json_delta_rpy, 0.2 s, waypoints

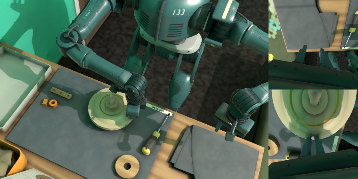R 410 25 71, 0 -2 -100, -96 -27 1, 14. L 401 363 191, 0 0 -100, -26 -97 0, 40. Base. Camera 938 228 1104, -51 -20 -83, -42 91 4

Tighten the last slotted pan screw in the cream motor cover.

{"right": {"position": {"x": -1.1, "y": -0.6, "z": 0.3}, "rotation": {"roll": 0.2, "pitch": 0.2, "yaw": 15.0}, "grip": 0.07}, "left": {"position": {"x": 0.0, "y": -0.1, "z": 0.0}}}
